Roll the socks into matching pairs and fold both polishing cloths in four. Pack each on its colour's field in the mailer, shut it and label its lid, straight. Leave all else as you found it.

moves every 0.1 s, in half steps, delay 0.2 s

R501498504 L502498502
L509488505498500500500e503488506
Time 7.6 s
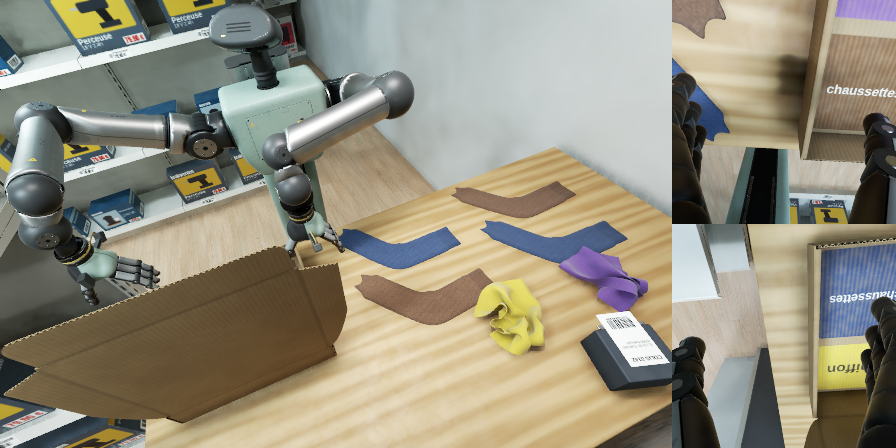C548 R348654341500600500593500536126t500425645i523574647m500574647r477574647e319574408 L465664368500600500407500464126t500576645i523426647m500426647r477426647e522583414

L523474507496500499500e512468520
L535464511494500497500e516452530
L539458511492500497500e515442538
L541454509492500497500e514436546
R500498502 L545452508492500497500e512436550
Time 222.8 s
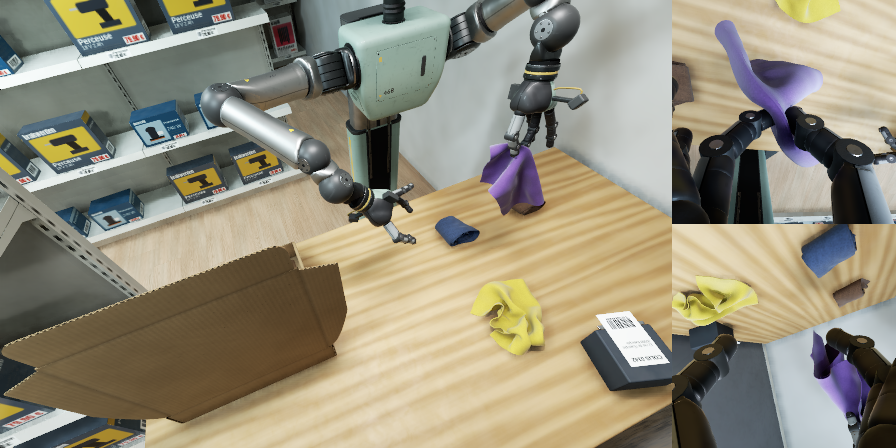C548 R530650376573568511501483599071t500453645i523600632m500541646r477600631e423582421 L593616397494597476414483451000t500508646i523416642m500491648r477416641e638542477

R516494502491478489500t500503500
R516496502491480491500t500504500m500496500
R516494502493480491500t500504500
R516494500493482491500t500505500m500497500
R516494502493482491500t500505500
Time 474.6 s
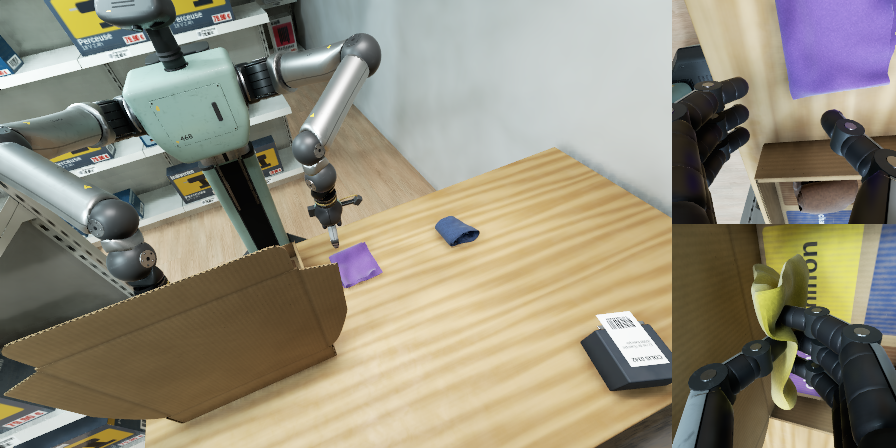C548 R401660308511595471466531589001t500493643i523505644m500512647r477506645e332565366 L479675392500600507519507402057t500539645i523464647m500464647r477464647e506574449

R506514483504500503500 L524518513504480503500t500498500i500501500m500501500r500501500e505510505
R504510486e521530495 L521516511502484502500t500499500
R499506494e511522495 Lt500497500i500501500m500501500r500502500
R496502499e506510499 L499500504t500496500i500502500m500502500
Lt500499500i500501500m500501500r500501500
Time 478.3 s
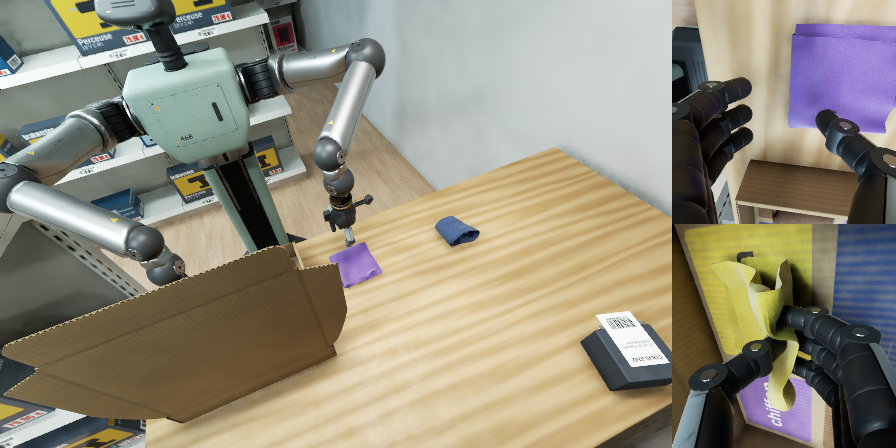C548 R396688320513593466467537587001t500493643i523505645m500512647r477506645e323583361 L485680395496599510535511407051t500535645i523467647m500467647r477467647e509578452

hold
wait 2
R498498502498500500500
R498498500
hold
hold
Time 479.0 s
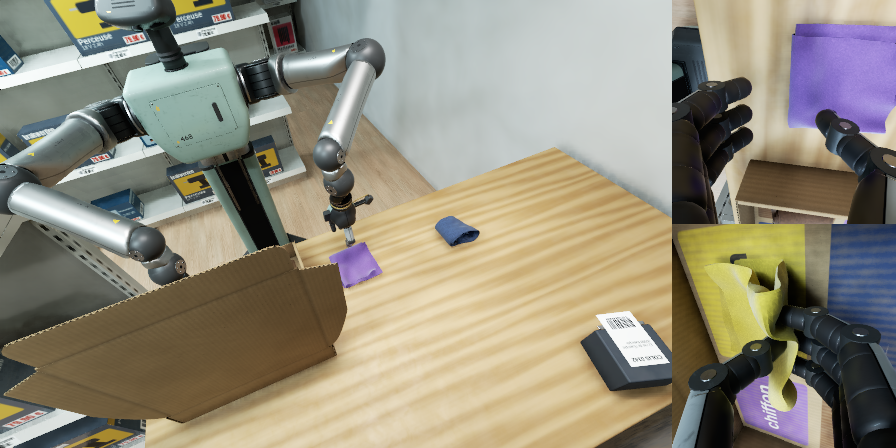C548 R396689321513593465467537587001t500493643i523505645m500512647r477506645e323584361 L485680395496599510535511407051t500535645i523467647m500467647r477467647e509578452

hold
R500502502498500500500
R500506502496500497500
R498510500494500497500
R498512498494500497500
R500514498494500497500
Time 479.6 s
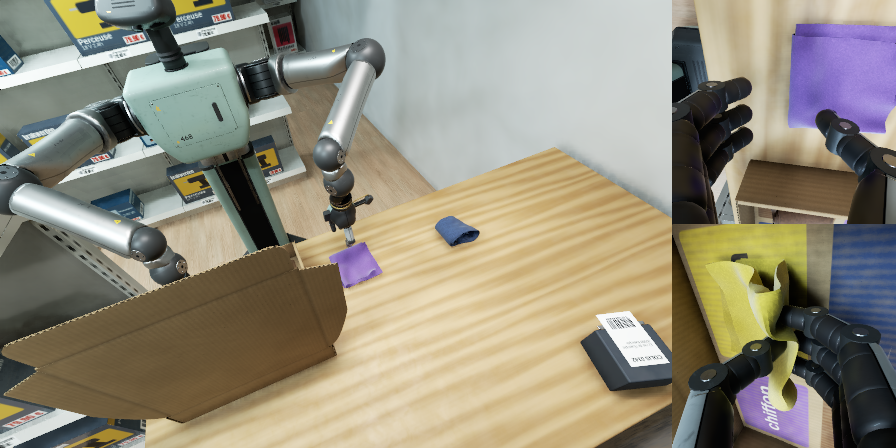C548 R396690321514592464467539586001t500493643i523505645m500512647r477506645e323584361 L485680395496599510535511407051t500535645i523467647m500467647r477467647e509578452

R501516496492500497500
R501514494494500497500
R501514494494500497500
R501514496
R501512496
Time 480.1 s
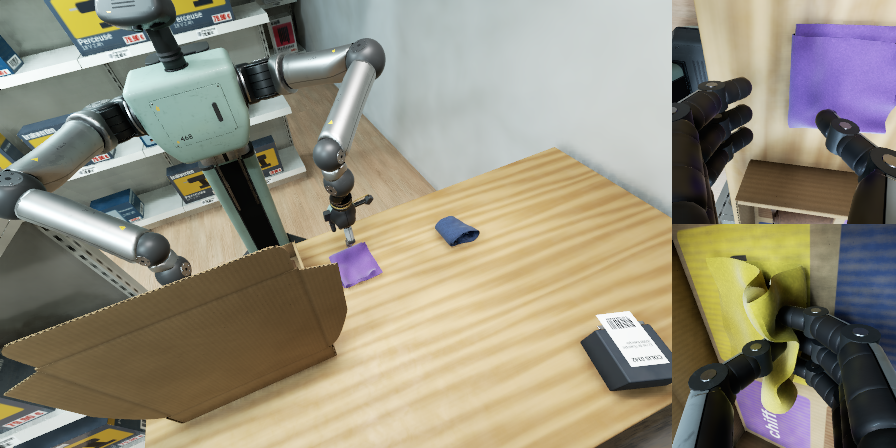C548 R396694319516589458468545583001t500493643i523505645m500512647r477506645e323588360 L485680395496599510535511407051t500535645i523467647m500467647r477467647e509578452

R498504498502500500500t500504499i500501501m500494498r500499500
R498502502506500503500t500498501i500504502m500497499r500503501
R497500504509500505500t500494502i500507502m500500499r500506502
R497500504511500506500i500505501
R498498502514500504500t500491502i500507501m500504500r500507501
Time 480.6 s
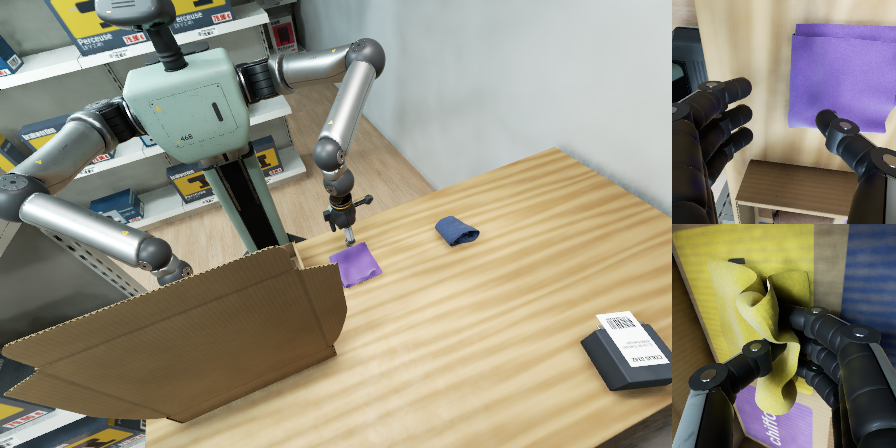C548 R397696318516590459468544584001t500493643i523506645m500512647r477506645e324589360 L485680395496599510535511407051t500535645i523467647m500467647r477467647e509578452

R498496502516500504500t500494501i500502500m500501500r500502500
R499496504515500506500t500492500i500504500m500504500r500504499
R497498506515500506500t500497500i500501500m500501500r500501500
R497500508515500506500t500497500i500505500m500504500r500505500
R495500507513500506500t500499500i500503500m500502500r500503500
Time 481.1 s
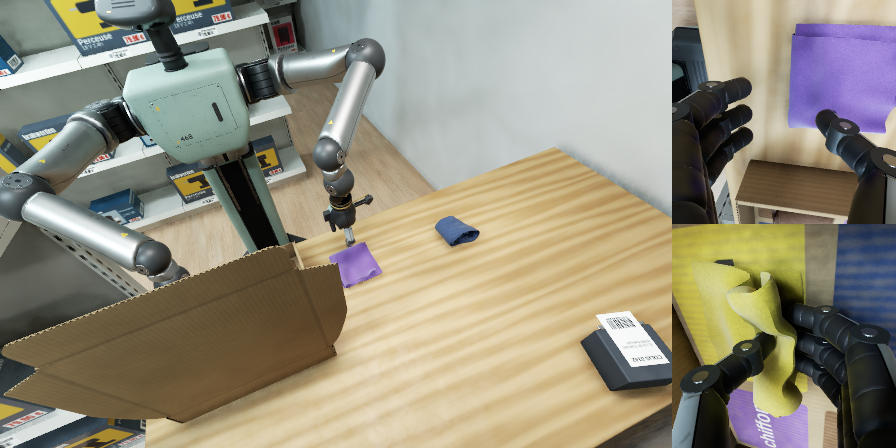C548 R396696319511595471466531589012t500484645i523513647m500513646r477513647e327589360 L485680395496599510535511407051t500535645i523467647m500467647r477467647e509578452

R497500508513500506500t500496500i500506500m500505500r500505500
R495498507513500506500t500498500i500502500m500502500r500502500
R497498508512500504500t500495500i500504500m500505500r500504500
R497496508510500503500t500497499i500501500m500502500r500502500
R496486503506500503500t500494499i500505500m500505500r500505500
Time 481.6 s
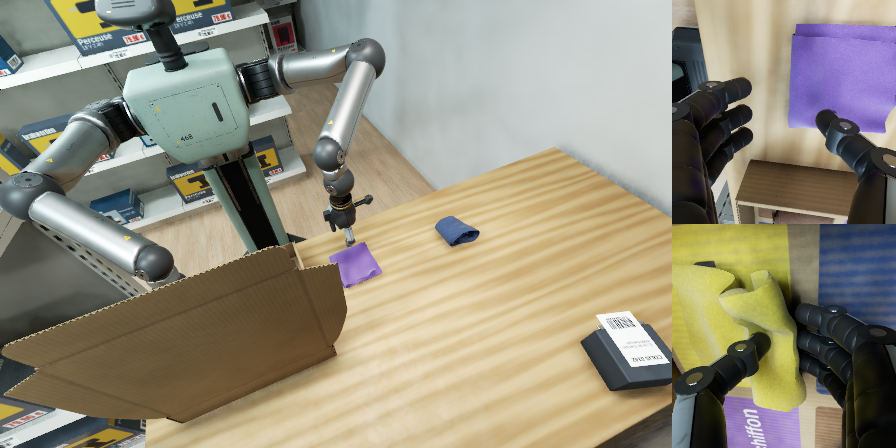C548 R396696321506599485464516592021t500479645i523518647m500518646r477518646e333589361 L485680395496599510535511407051t500535645i523467647m500467647r477467647e509578452

R498472502t500497499i500502500m500501500r500502500
R497462504t500496500i500505500m500504500r500504500
R497458506498500500500t500499500i500503500
R495454505496500499500t500496501i500506500m500506500r500506500e494470503
R495452507496500497500t500498500i500502500m500503500r500503500e490470503
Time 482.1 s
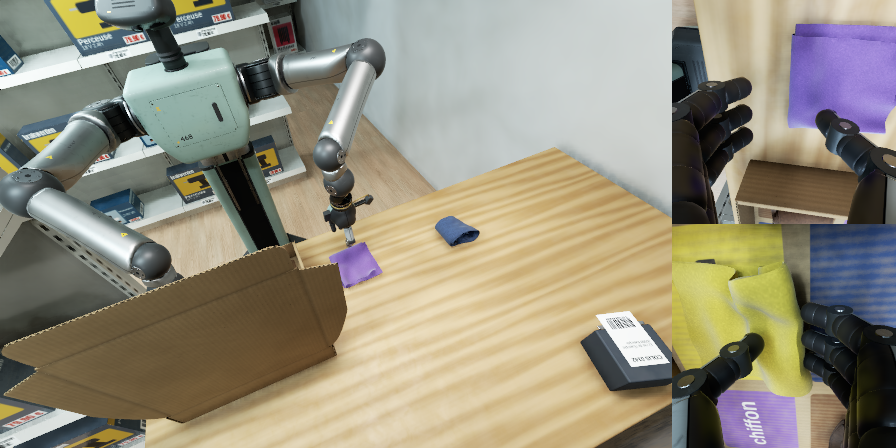C548 R396690322504599488464512593031t500474644i523523647m500523646r477523647e332585361 L485680395496599510535511407051t500535645i523467647m500467647r477467647e509578452

R497450510496500497500t500495500i500505500m500505500r500505500e485468504
R496448512496500497500t500498500i500501500m500501500r500501500
R498448514496500499500t500495500i500504500m500504500r500504500
R500448516496500499500t500498500i500502500m500502500r500502500
R500452516496500497500t500495500i500505500m500505500r500505500
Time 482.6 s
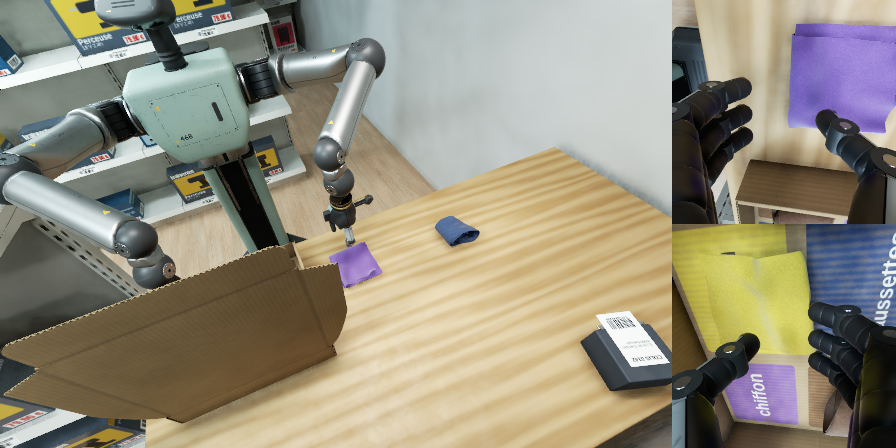C548 R395679323506599485464516592040t500471645i523528647m500528647r477528647e328578362 L485680395496599510535511407051t500535645i523467647m500467647r477467647e509578452

R498458516496500497500t500498500i500502500m500502500r500501500
R498464516t500497500i500503500m500503500r500503500
R500468514498500500500
R499482510498500500500
hold
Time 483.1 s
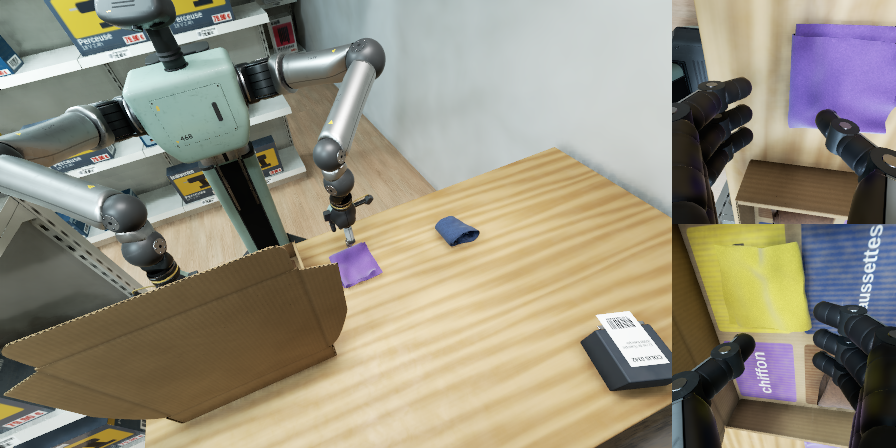C548 R396666328507598481465520591047t500467645i523532647m500532647r477532647e324570364 L485680395496599510535511407051t500535645i523467647m500467647r477467647e509578452

hold
hold
R501510494504500501500r500499500
R502522486506500503500t500501500i500499500m500499500
R503530480508500503500t500503500i500498500m500498500r500498500
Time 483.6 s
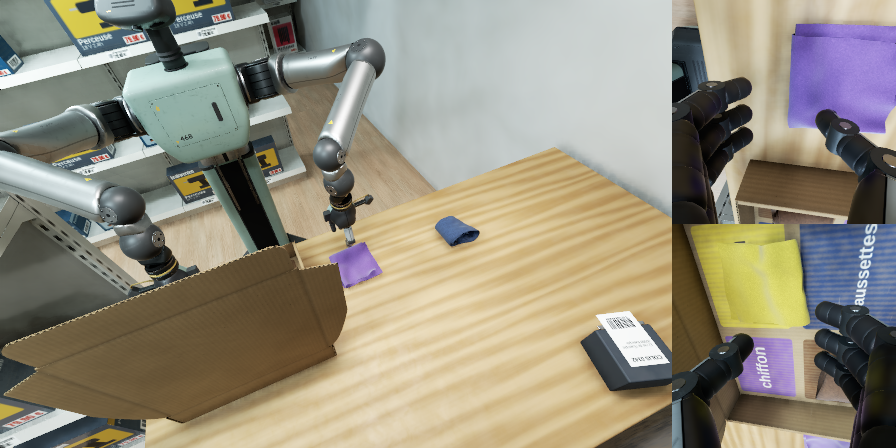C548 R396665328507598482465520591049t500466645i523533647m500533647r477533647e324570364 L485680395496599510535511407051t500535645i523467647m500467647r477467647e509578452

R505534478508500503500t500501500m500499500
R503534476508500503500t500502500m500499500
R503536480510500503500t500505499i500497499m500497499r500497499
R502538482510500503500t500500501i500499500m500499500r500499500
R502542484510500503500t500503500i500498500m500498500r500498500
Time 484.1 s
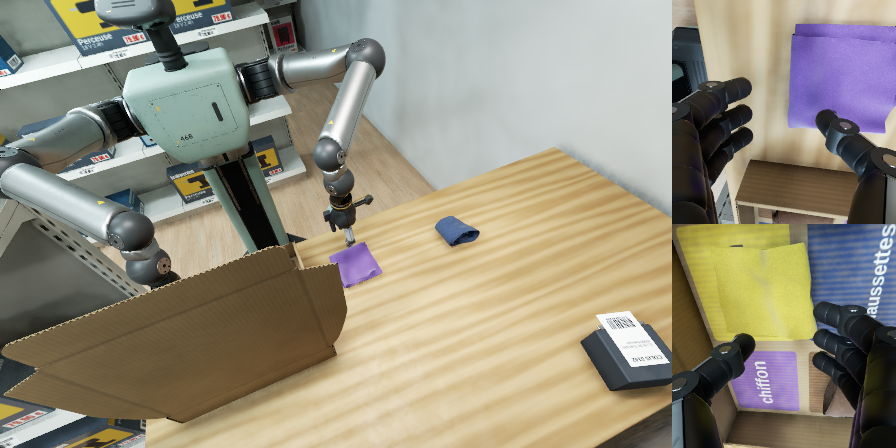C548 R397675321504599490464511593045t500468645i523531647m500531646r477531646e333577363 L485680395496599510535511407051t500535645i523467647m500467647r477467647e509578452

R502542486510500503500t500500501
R502542488509500505500i500499500m500501500r500501500
R499540494509500505500t500504499i500498500m500498500r500498500
R496542497510500503500t500502500m500499500r500499500
R498540500508500501500i500499500m500499500r500499500
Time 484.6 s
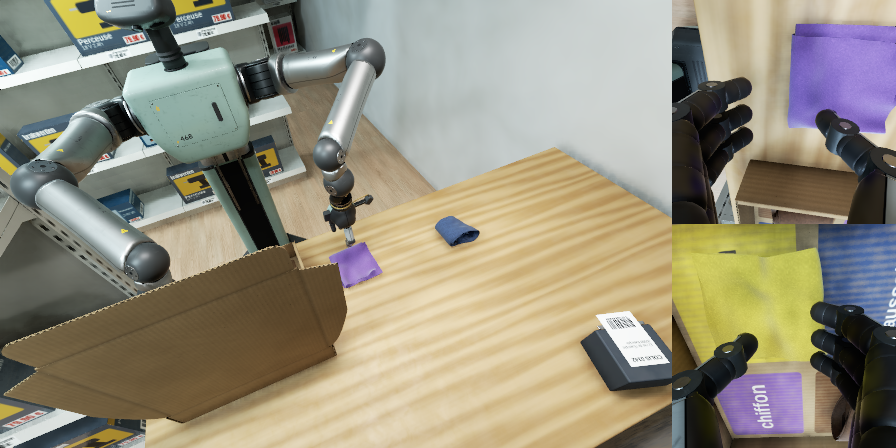C548 R398687318499600500464500593042t500470645i523529647m500530646r477530646e344587363 L485680395496599510535511407051t500535645i523467647m500467647r477467647e509578452

R500536500506500503500t500506499i500497500m500497500r500497500
R500532500504500503500t500501500i500499500m500501500r500501500
R498528502504500503500t500499500m500498500r500499500
R498516498502500500500m500499500
R499504492
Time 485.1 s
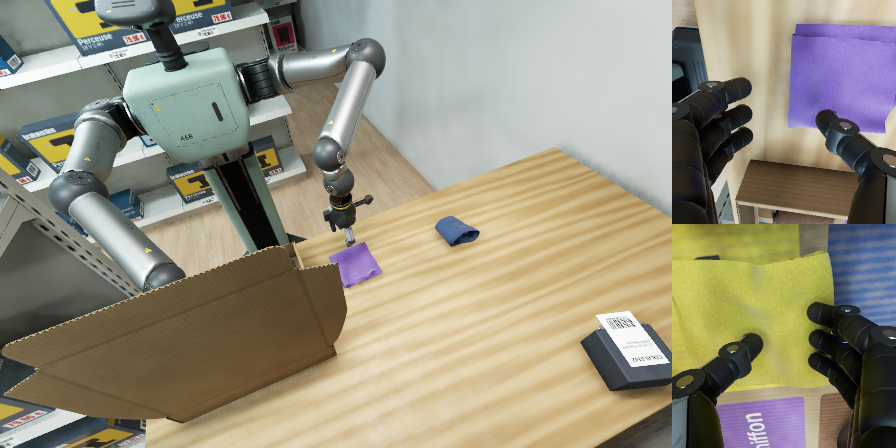C548 R398696317497600506464494593037t500474644i523526647m500528646r477528646e351594365 L485680395496599510535511407051t500535645i523467647m500467647r477467647e509578452

R498502488
R498502486t500497501i500501500
R498502486498500500500r500499500
R498502486t500496501e530528514
R498502484
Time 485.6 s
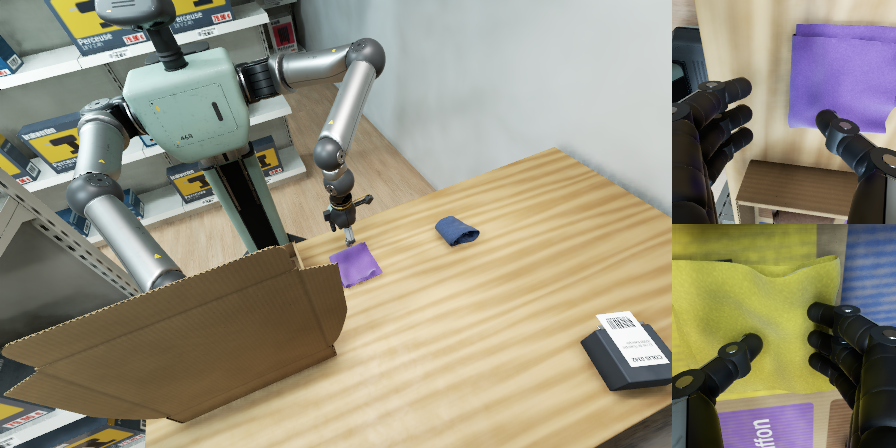C548 R399697314498600506464493593036t500473644i523527647m500527646r477527646e358599367 L486680395496599510535511407051t500535645i523467647m500467647r477467647e509578452

R498502486t500495501
R500502488498500500500
R499500490t500494501
hold
R496502501t500495501
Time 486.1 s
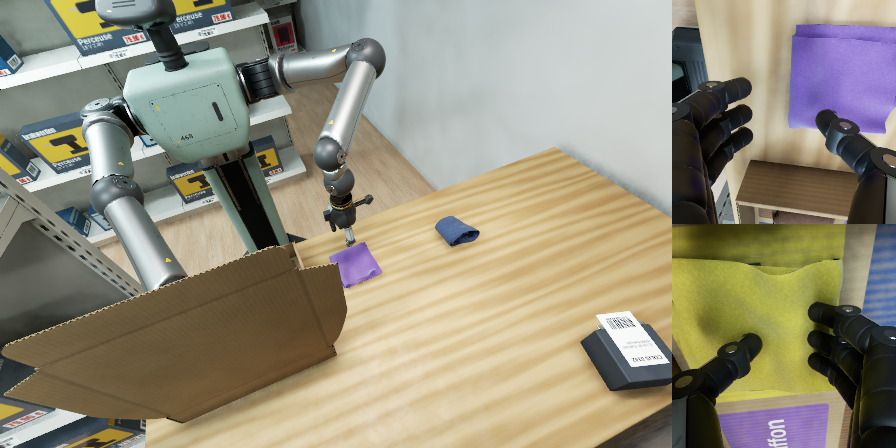C548 R399697309498600505464494593037t500472644i523527647m500527646r477527646e365604371 L486680395496599510535511407051t500535645i523467647m500467647r477467647e509578452

Rm500501501
Rt500495502
Rm500502501r500501501 L498500502
R493494507496502497500r500501500 L498508498
R493482507492502497500t500494501i500501500m500503500r500502500 L499516496t500499500i500501500m500501500r500501500
R493470507492500497500t500494500 L497520494
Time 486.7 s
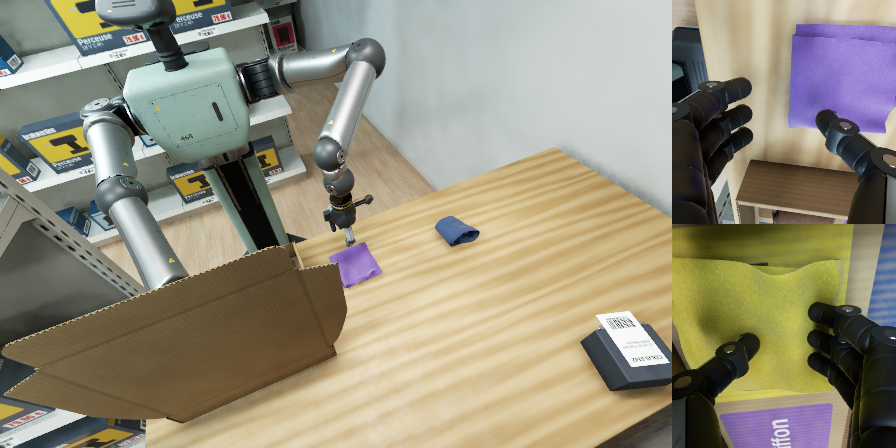C548 R400697309498600505464494593038t500471645i523527647m500527647r477527646e365605371 L485680395496599510535511407051t500535645i523467647m500467647r477467647e509578452

R495462509490498497500t500500499 L497524496
R494460511491500495500t500502499i500502500r500501500 L499528496t500499500
R494462513493500495500r500501500 L499528496
R492464513494500497500r500501500 L496530497
R490464513494500497500i500502500m500501500r500502500 L496532499
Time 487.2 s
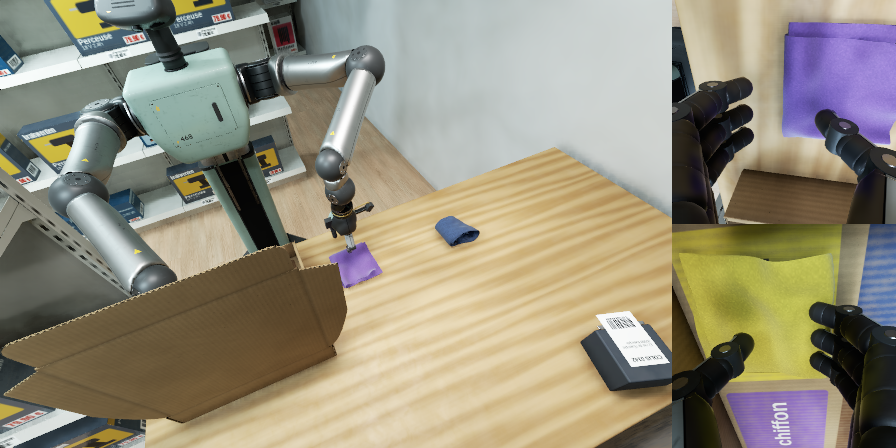C548 R399689310501600496464504593045t500467645i523529647m500530647r477529647e347592363 L486688393496599510535511407049t500535645i523467647m500467647r477467647e508582449

R488462517494500497500i500501500 L498530500
R486462518494500497500t500499500i500501500 L500524502
R483462520494500497500i500501500m500501500 L497522504
R479464521494500497500m500501500r500501500 L497518504
R479466523494500497500i500501500 L497510510
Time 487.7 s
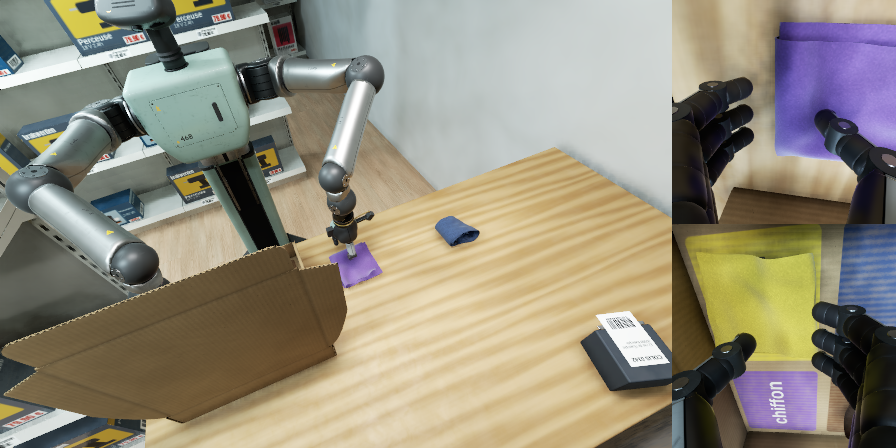C548 R397679314504599490464511593045t500468645i523530647m500530647r477531647e334584361 L485696393496599510535511407049t500534645i523467647m500467647r477467647e508587447

R477468523494500497500t500499500i500502500m500502500r500501500 L494500517
R477468523r500501500 L491498525e503496506
R477468525496500499500t500499500r500501500 L488498527
R477472523494500497500t500499500r500501500 L488498527
R475478521494500497500t500498500i500501500r500501500 L488498529
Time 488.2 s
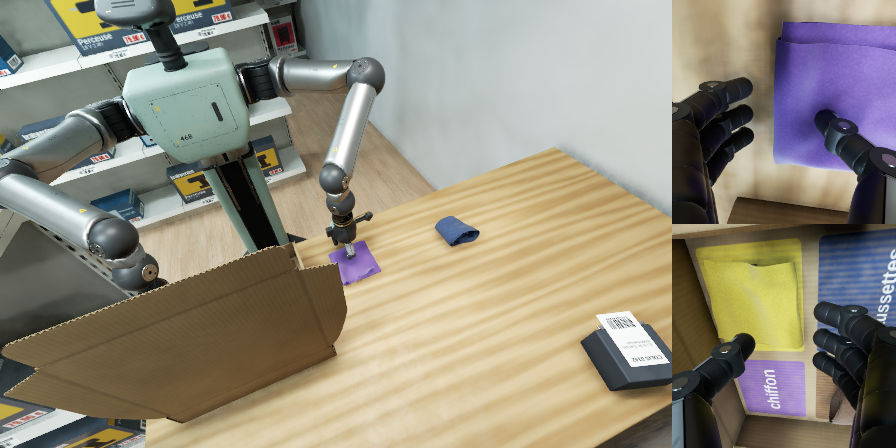C548 R392671319506599485465516592047t500467645i523532647m500532647r477531647e324580361 L484698396496599510536510407049t500534645i523467647m500467647r477467647e509587448

R475480521r500501500 L486498530
R478480517498500500500t500499500 L488498533t500499500
R487488510498500500500 L488498533
R495496505 L488498533
L487500535
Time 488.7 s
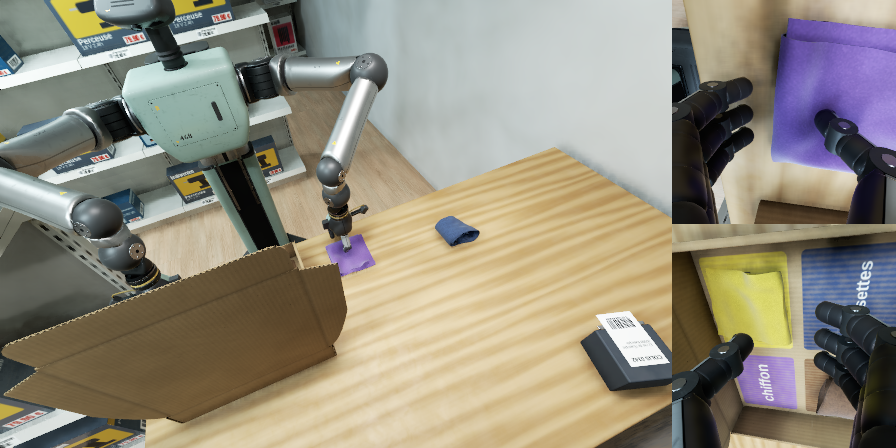C548 R386665324507598481465520591049t500466645i523533647m500532647r477532647e314576363 L481698404496599510535510407049t500534645i523467647m500467647r477467647e511587453

L485500534
L485500534
L486498532
L486498532
L486500532
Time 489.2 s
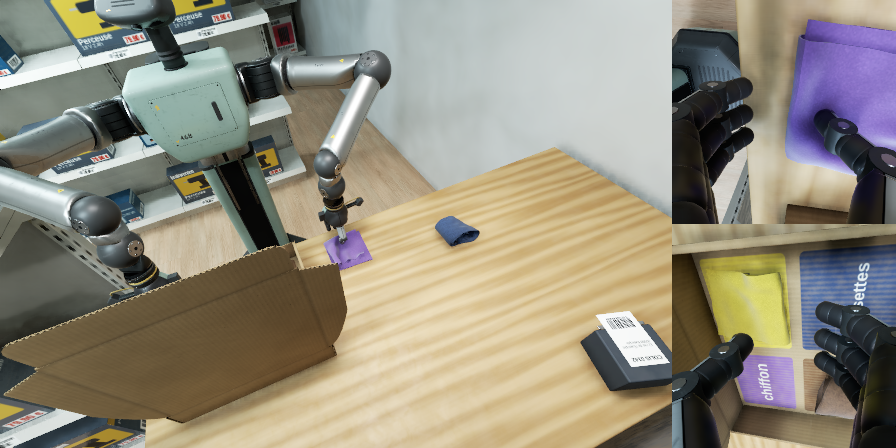C548 R385665324507598481465521591049t500466645i523533647m500532647r477533647e313576363 L478698413496599510535510407049t500534645i523467647m500467647r477467647e514588460

L486500530e506516517
L488498529
L490498527
L489498525
L489498523
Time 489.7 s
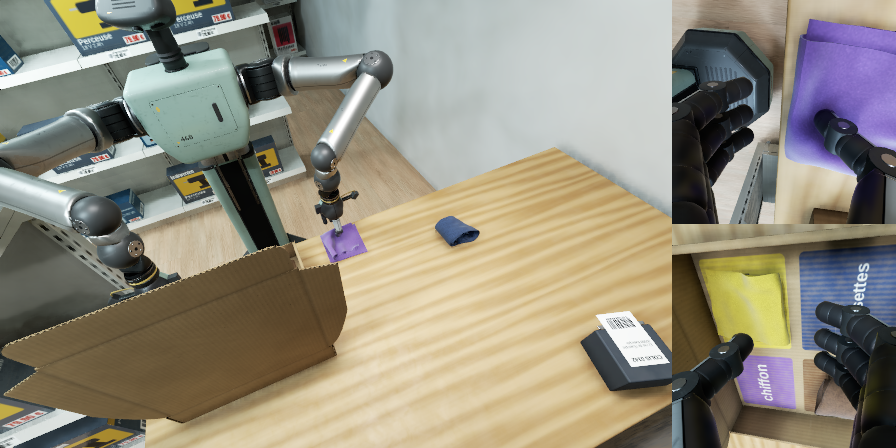C548 R385665324507598481465521591049t500466645i523533647m500532647r477533647e313576363 L475698421496599510536510407049t500534645i523467647m500467647r477467647e516590466

L491498521
L494498513
hold
hold
hold
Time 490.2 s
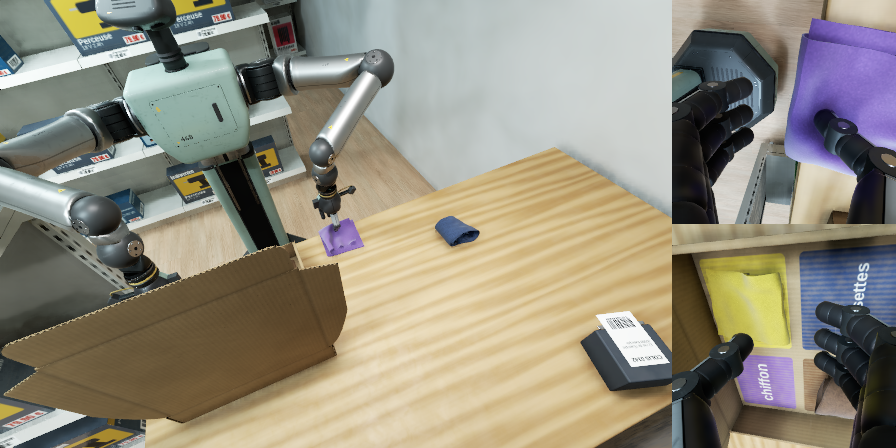C548 R385665325507598481465521591049t500466645i523533647m500532647r477533647e313576363 L473698426496599510535510407049t500534645i523467647m500467647r477467647e517590468

L498498502496500497500
L497494504492500497500t500501500
L497494504489500494500
L497494506487500494500
L497494506487500494500
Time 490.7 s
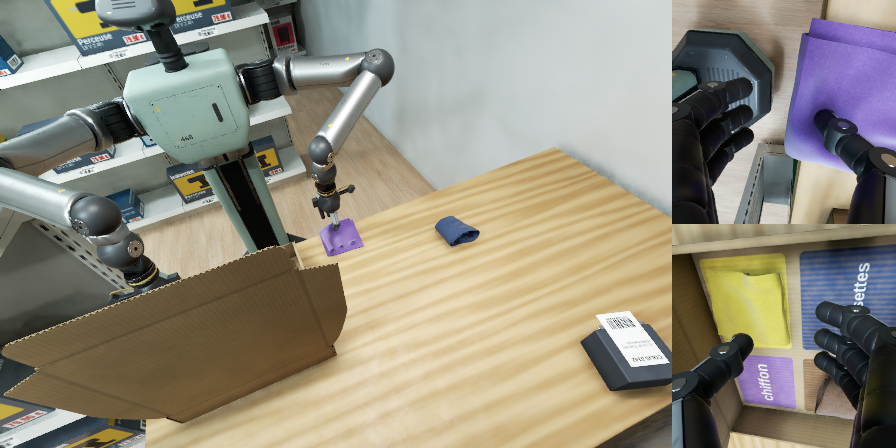C548 R385665324507598481465521591049t500466645i523533647m500532647r477533647e313576363 L473697426498600505536505407049t500534645i523467647m500467647r477467647e517590470

L497494504487500494500
L497498504485500494500
L497500504485500494500i500499500r500499500
L497500504483500494500
L498500502483500494500
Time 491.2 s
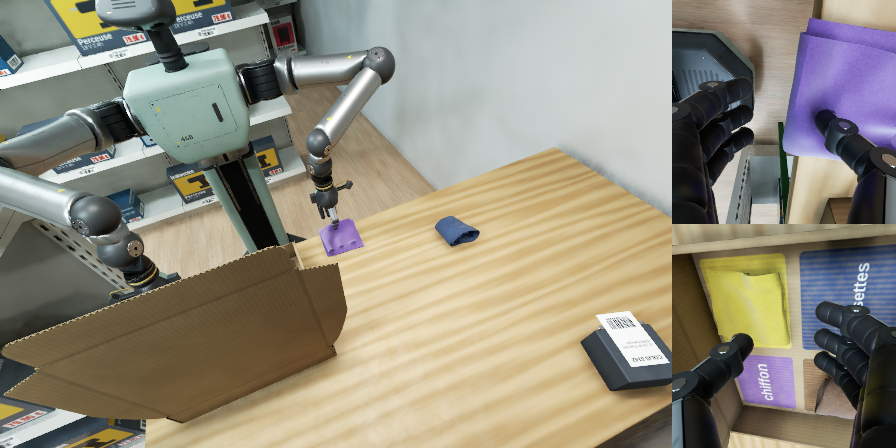C548 R385665324507598481465521591049t500466645i523533647m500532647r477533647e313576363 L473697427504600491536491407049t500534645i523467647m500467647r477467647e518592477

L497502504483500494500e506524531
L497504504483500494500
L499506504483500494500
L498506502483500494500t500501500m500499500
L498508502481500491500
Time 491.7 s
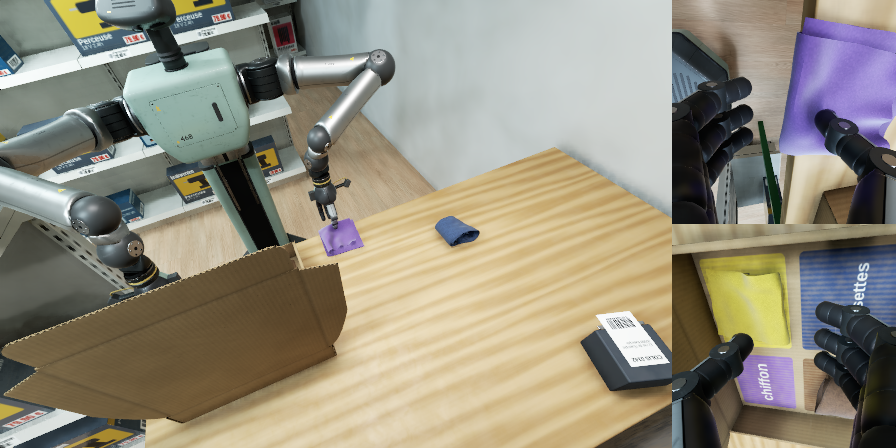C548 R385665325507598481465521591049t500466645i523533647m500532647r477533647e313576363 L473698427509597475535474410049t500534645i523467647m500467647r477467647e519597485

L497508504481500491500
L496506503483500494500
L498504502483500494500
L496504499482502496500
L496504499483500494500
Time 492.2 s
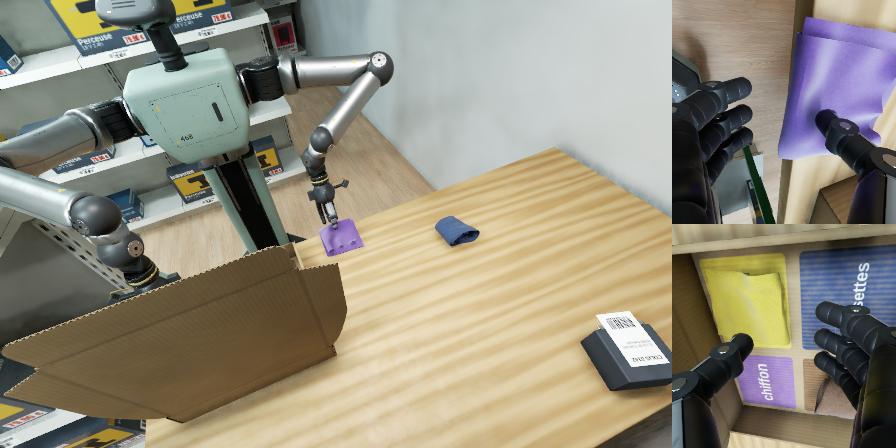C548 R385665325507598481465521591049t500466645i523533647m500532647r477533647e313576363 L473700426516590460532457416051t500535645i523467647m500467647r477467647e519601495

L496504499485500494500
L500502498487500494500
L508500487e495512520
L511500475e501508490
L510500469m500501500e506502471
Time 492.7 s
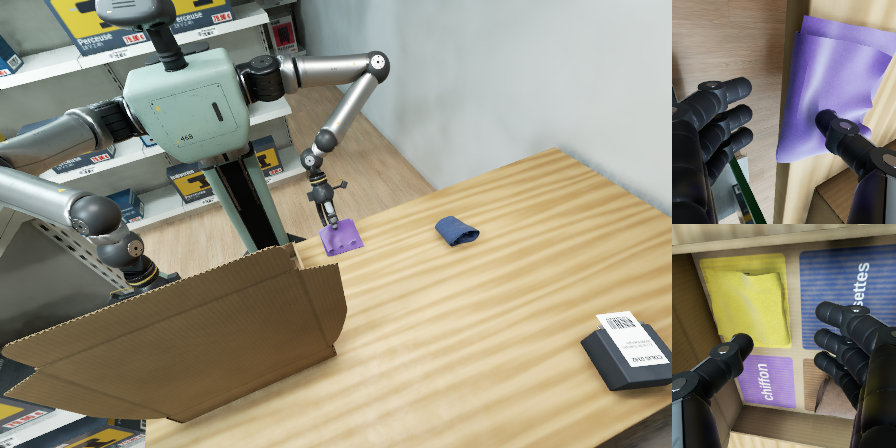C548 R385665325507598481465521591049t500466645i523533647m500532647r477533647e313576363 L473701426520584450530447421051t500535645i523467647m500466647r477467647e518604505

L513498465e507498465
L507498479
L501500496
hold
hold
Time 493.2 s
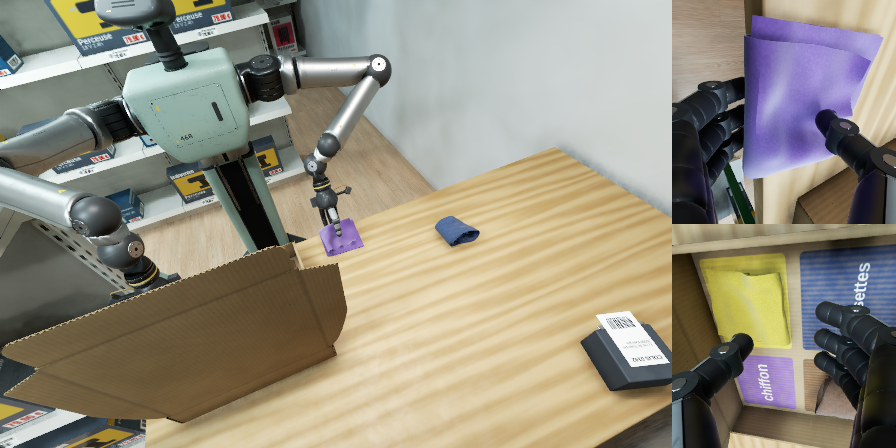C548 R385665324507598481465520591049t500466645i523533647m500532647r477533647e313576363 L476701418520584450530446421050t500535645i523467647m500467647r477467647e519605500

hold
hold
Lt500498500i500501500m500501500r500501500
L497500504502500500500t500495499i500503499m500503499r500503499
L497502504506500503500t500497500i500503500m500503500r500503500
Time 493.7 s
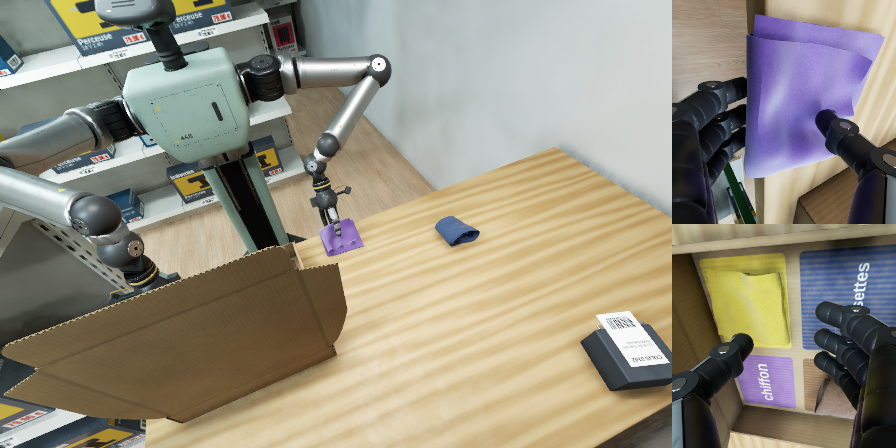C548 R385665324507598481465521591049t500466645i523533647m500532647r477533647e313576363 L476701418520584450530446421050t500535645i523467647m500467647r477467647e519605500

L497502504506500503500t500497500
L497502504506500503500t500499500m500501500
L498502502506500503500t500497500i500504500m500503500r500504500
L500502502506500501500i500502500m500502500r500502500
L499502504t500499500
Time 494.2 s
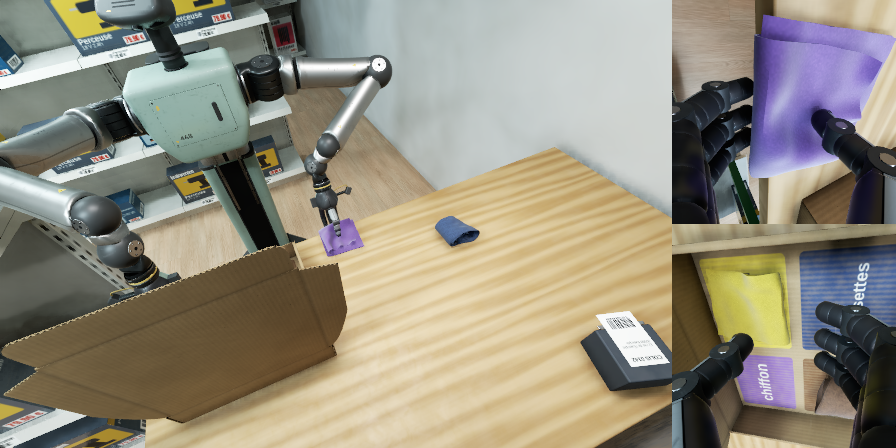C548 R385665324507598481465521591049t500466645i523533647m500532647r477533647e313576363 L475702419517587454531450419044t500532645i523469647m500470647r477469647e519605497

L497502506t500497500i500503500m500503500r500503500
L495500507496500499500i500502500m500502500
L495498507492500497500t500499500r500501500
L497498508492500497500t500496500i500504500m500504500r500504500
L495498507492500497500t500495500i500505500m500505500r500505500
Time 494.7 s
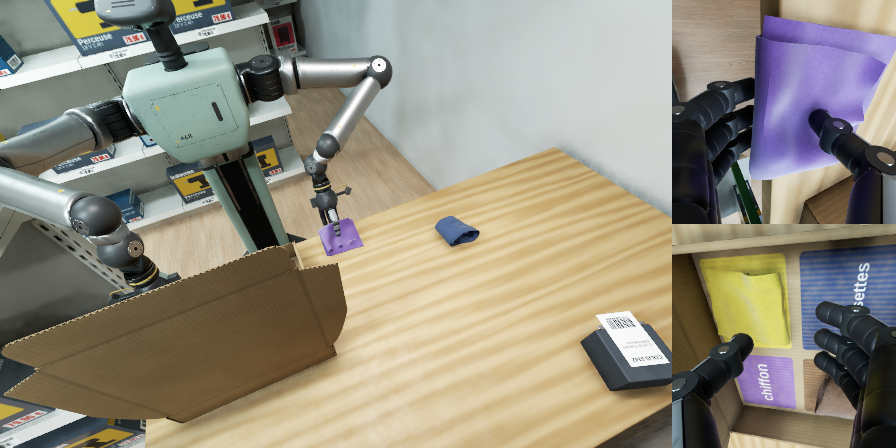C548 R385665324507598481465521591049t500466645i523533647m500532647r477533647e313576363 L475703420518586453531450419038t500529645i523473647m500474647r477474647e519605498

L495498507492500497500i500505500m500505500r500505500
L495498507492500497500t500495500i500505500m500505500r500505500
L495498505492500497500t500497500i500501500m500501500r500501500
L497498504t500496499i500502499m500502499r500502499
Lt500499500i500502500m500501500r500502500
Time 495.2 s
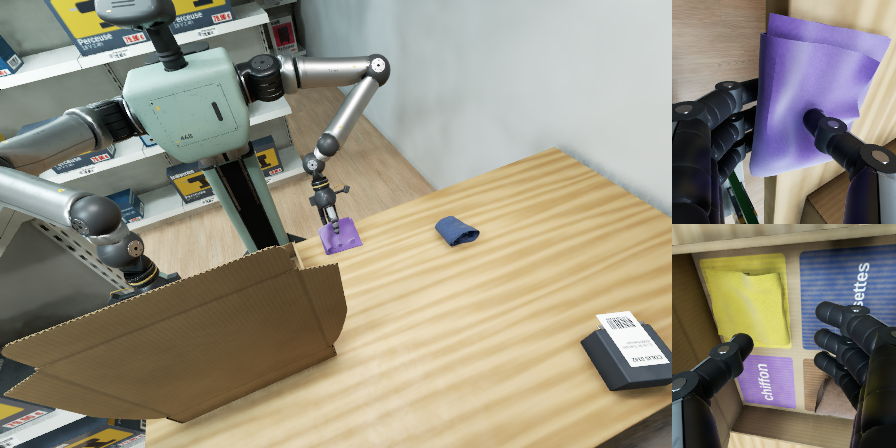C548 R385665324507598481465521591049t500466645i523533647m500532647r477533647e313576363 L474702421520583448530444422027t500524645i523479647m500479647r477479647e518606503

Lt500498500i500501500r500501500
Lt500495499i500502500m500502500r500502500
Lt500491497i500504499m500505499r500504499
L497498504t500491497i500505499r500505499
Lt500493498
L497498506502500500500
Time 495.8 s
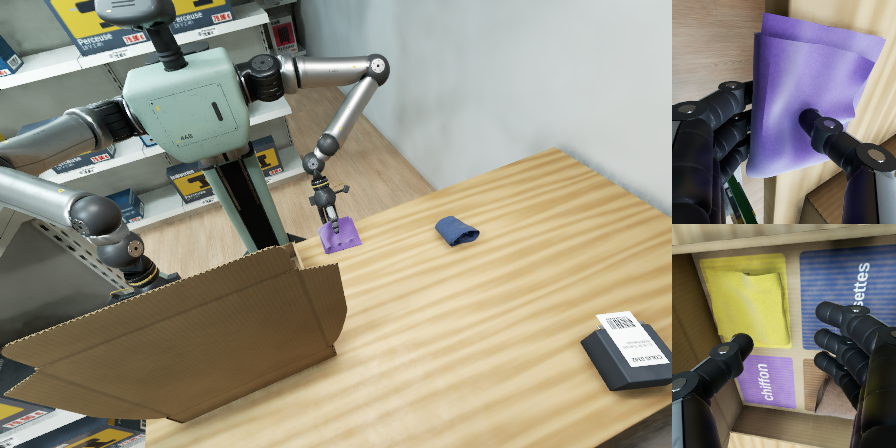C548 R385665324507598481465521591049t500466645i523533647m500532647r477533647e313576363 L475702421521582447530443423018t500519644i523482646m500483646r477482646e518606505

L497496506i500502500m500502500r500502500
L497496506502500500500
L497494506
L497494504t500498500i500501500m500501500r500501500
L499492504498500500500i500501500m500501500r500501500
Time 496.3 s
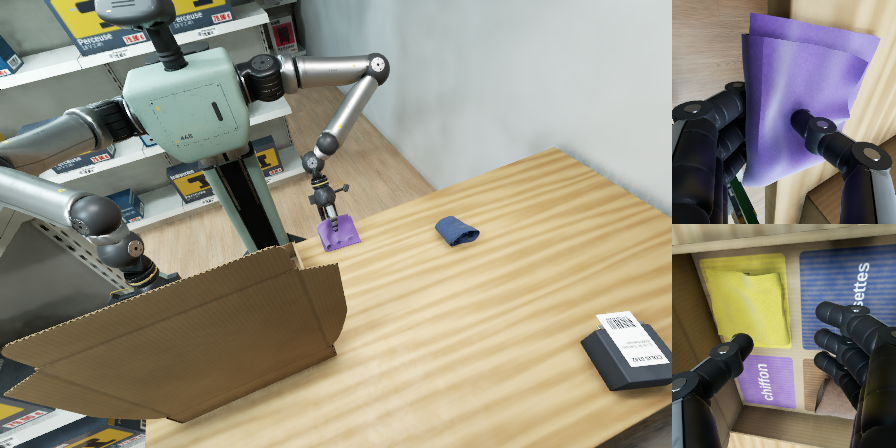C548 R385665324507598481465521591049t500466645i523533647m500532647r477533647e313576363 L474701422520583448530444422011t500514642i523486646m500486646r477486646e518605505

L499494504m500501500
L497494506498500500500i500501500m500501500r500501500
L497494504t500499500i500501500m500501500r500502500
Lm500501500
L498496502498500498500t500499500i500501500m500501500
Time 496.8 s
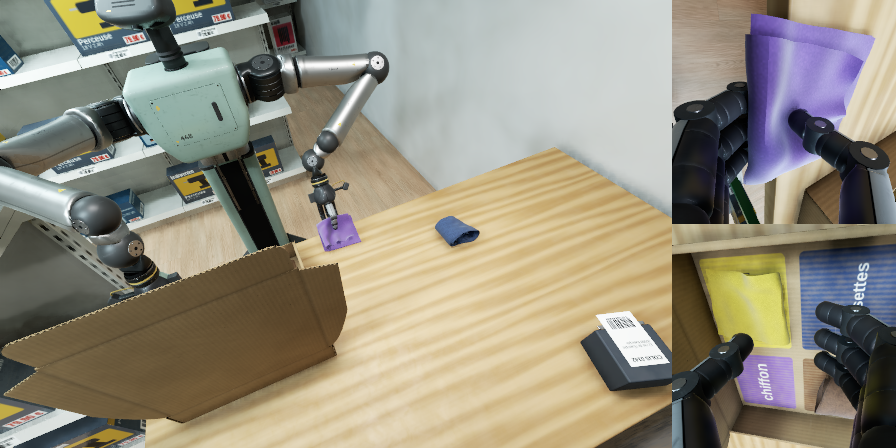C548 R385665325507598481465521591049t500466645i523533647m500532647r477533647e313576363 L474700423520583447530444423008t500513642i523487646m500487646r477487646e517605507

Lt500499500i500501500m500501500
Lm500501500
Lt500499500i500501500m500501500r500501500
Li500501500m500501500
Lt500499500
Li500501500m500501500r500501500
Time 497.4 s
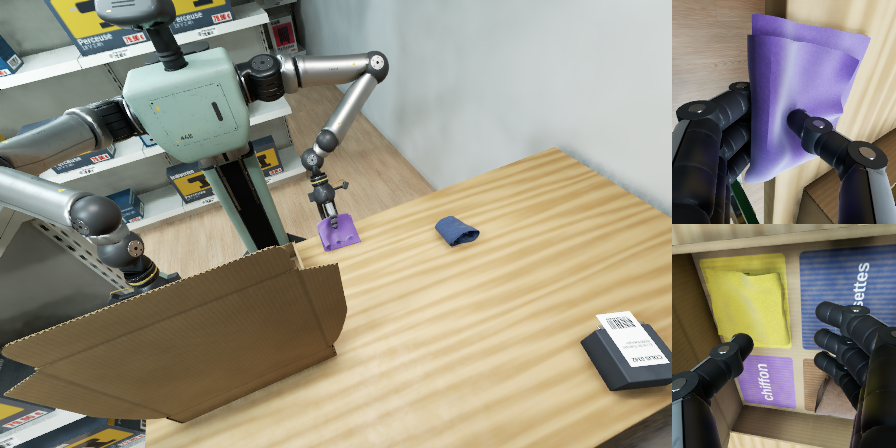C548 R385665325507598481465521591049t500466645i523533647m500532647r477533647e313576363 L474699423521582447529443424003t500511643i523489646m500489646r477490646e517605507

Lt500499500i500501500
Lm500501500
Lt500498500i500501500r500501500
Li500501500m500501500
hold
Li500502500m500502500r500501500
Lt500498500
Lr500502500
hold
Lt500497499i500502499m500503499
Lr500502499
hold
Li500501500
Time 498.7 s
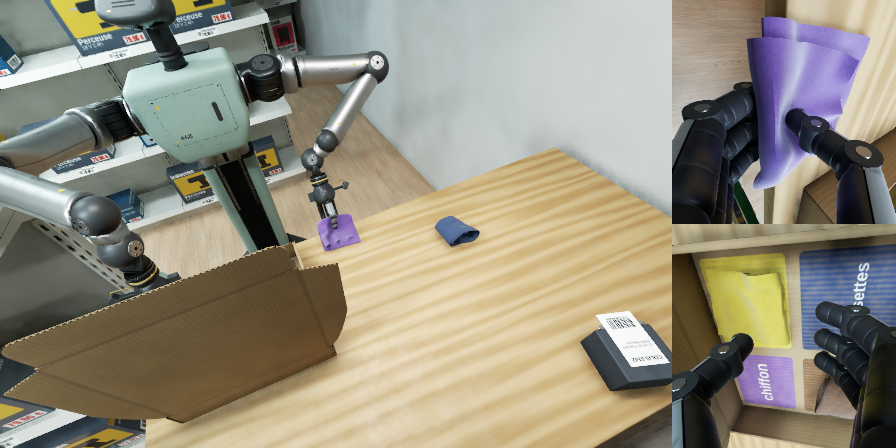C548 R385665325507598481465521591049t500466645i523533647m500532647r477533647e313576363 L474699423521582447529443424002t500510643i523491646m500490646r477491646e517605508

Lr500501500
L494498499502502502500
L490490497507502507500
L496478497513500506500
L504470497518500504500
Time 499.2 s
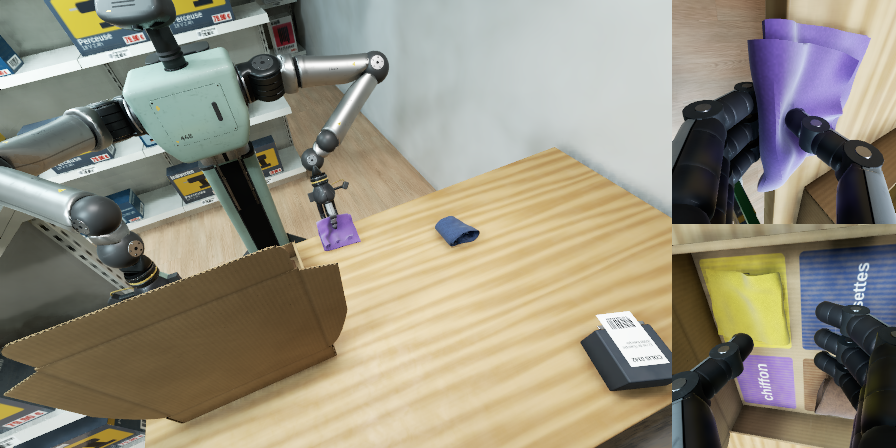C548 R385665325507598481465521591049t500466645i523533647m500532647r477533647e313576363 L473699423519583448530444423002t500510643i523491646m500490646r477492646e518604506

L507466493520498505500i500501500
L507462491520498505500
L506456489520498505500t500497499
L504452484519500507500
L503450480519500507500e497462447
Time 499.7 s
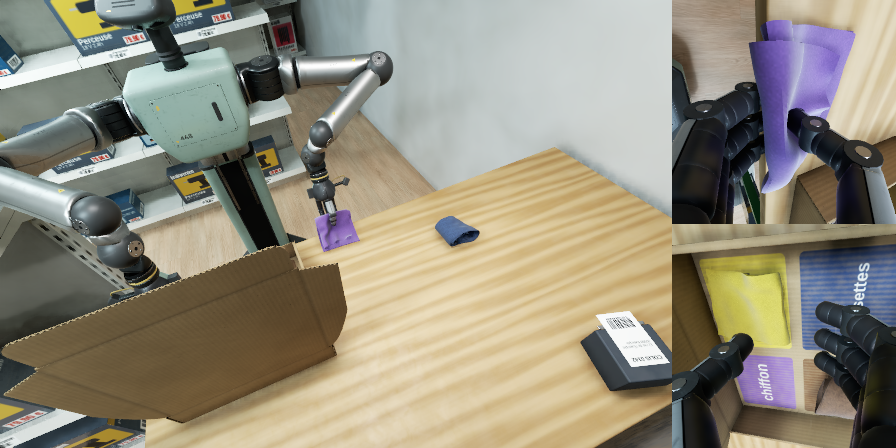C548 R385665324507598481465520591049t500466645i523533647m500532647r477533647e313576363 L474692421515590459532457416002t500510643i523492646m500490646r477492646e519601494

L501446478519500507500e497460443
L501446476518500504500e495460449
L499450476512498504500e493460459
L496450471508498503500e493456463
L492452467e489448460
